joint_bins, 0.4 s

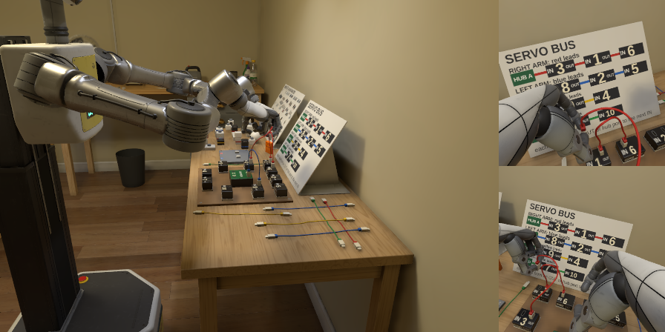R joints 68 37 -68 112 39 -74 103, 661 38 958, 2 40 -92, 100 -7 -1, 13, tips 16 30 122, 18 71 123, 7 47 79, -11 43 71. L joints 56 55 -59 102 50 -53 76, 741 176 906, 1 -41 -91, -100 -6 2, 0, tips 18 -39 122, 19 -63 123, 7 -48 68, -11 -47 60. Torso joints 679. Base. Camera 487 -1171 1285, 12 93 -35, 99 -12 1

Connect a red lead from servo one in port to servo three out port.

127 141 135 136 136 129 122 32 128 128 128 128 128 128 128 128 128 128 128 128 112 115 125 112 109 143 126 0 128 128 128 128 128 128 128 128 128 128 128 128 128 128 128 128
